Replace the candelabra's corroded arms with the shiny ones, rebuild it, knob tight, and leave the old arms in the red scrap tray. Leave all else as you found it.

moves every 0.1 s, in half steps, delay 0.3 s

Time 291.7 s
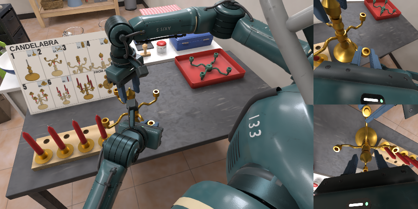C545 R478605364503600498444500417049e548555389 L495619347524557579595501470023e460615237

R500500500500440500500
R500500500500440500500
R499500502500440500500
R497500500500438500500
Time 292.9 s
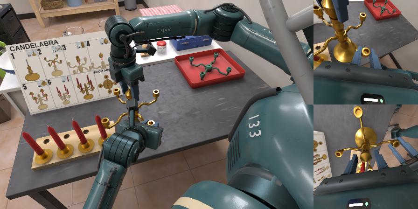C545 R479605365503600502568500426049e548557389 L495619347524557579595501470023e460615237

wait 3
R500500500500500500495
hold
hold
R500500500500500500495
hold
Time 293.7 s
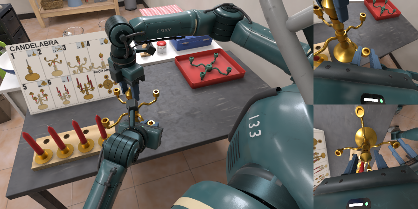C545 R479605365503600502569500427044e548557389 L495619347524557579595501470023e460615238

R500500500500500500495
hold
R500500500500500500495
hold
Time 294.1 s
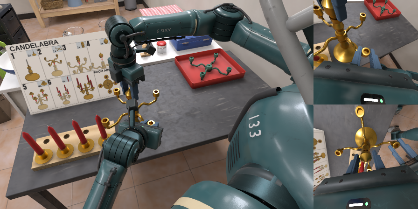C545 R479605365503600502569500427035e548557389 L495619347524557579595501470023e460615238

hold
hold
R500500500500500500495
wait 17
R500500500500510500500
R500500500500540500500
R500500500500566500500
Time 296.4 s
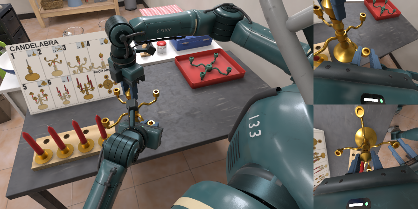C545 R479605365503600502569500427032e548557389 L495619347524557579595501470023e460615238

R500500500500576500500
R500500500500578500500
R500500500502580501500
R500500500502578501500
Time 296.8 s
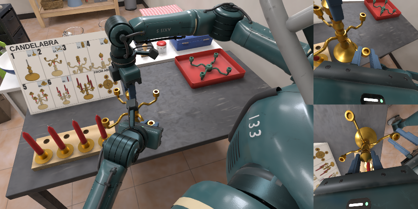C545 R478605365503600501540500408032e548557389 L495619347524557579595501470023e460615238

R500500500500578500500
R500500500500578500500
R500500500500578500500
R500500500500578500500
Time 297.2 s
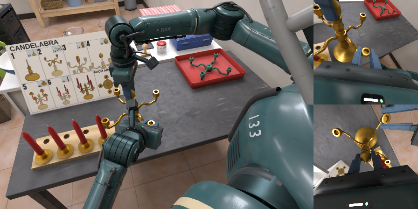C545 R478605364503600499481500402032e548556389 L495619347524557579595501470023e460615237

R500500500500578500500
R500500500500580500500
R500500500500580500500
R500500500502578501500
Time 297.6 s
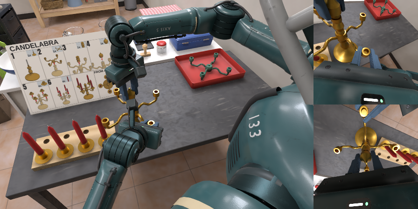C545 R477605364502600498429500429032e548556389 L495619347524557579595501470023e460615238

R500500500502578501500
R500500500500578500500
R500500500500578500500
R500500500500578500500
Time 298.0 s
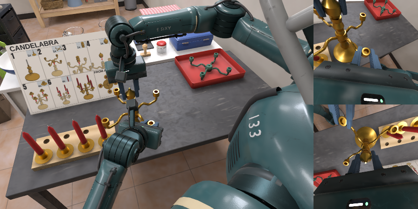C545 R477605364500600498402500482032e549554389 L495619347524557579595501470023e460615237

R500500500500578500500
R500500500500578500500
R500500500500568500500
R500500500500540500500
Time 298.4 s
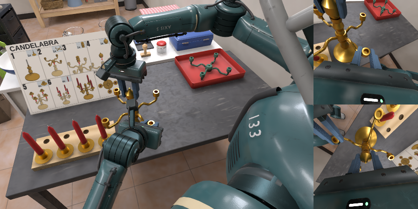C545 R476605365499600498409500540032e549553388 L495619347524557579595501470023e460615238

hold
hold
R500500500500500500517
hold
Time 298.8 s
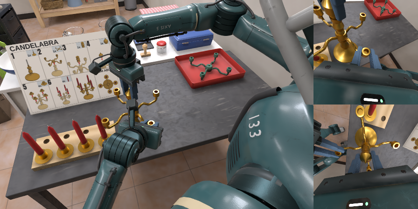C545 R476605365498600498432500573032e549552388 L495619347524557579595501470023e460615238

hold
hold
hold
hold
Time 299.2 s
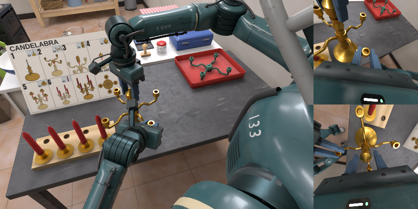C545 R476605365498600498432500573049e549552388 L495619347524557579595501470023e460615237

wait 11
R500500500500492500500
R500500500500470500500
R500500500500448500500
R500500500500440500500
R500500500500440500500
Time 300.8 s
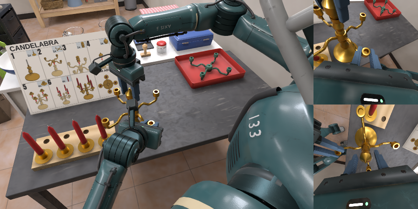C545 R476605365498600498430500571049e549552388 L495619347524557579595501470023e460615238

R500500500500440500500
R500500500500440500500
R500500500500440500500
R500500500500438500500
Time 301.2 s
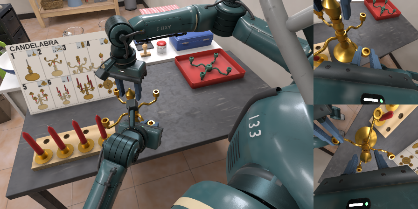C545 R476605365499600498405500531049e549553388 L495619347524557579595501470023e460615238

R500500500500438500500
R500500500500440500500
R500500500501440498500
R500500500501440498500
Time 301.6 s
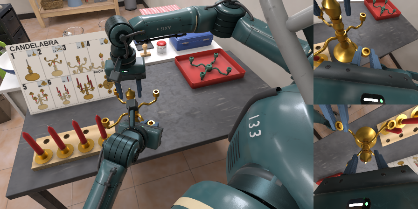C545 R477605364500600497401500484049e549554389 L495619347524557579595501470023e460615237

R500500500500440500500
R502500501500440500500
R500500500498438499500
R500500500498438499500
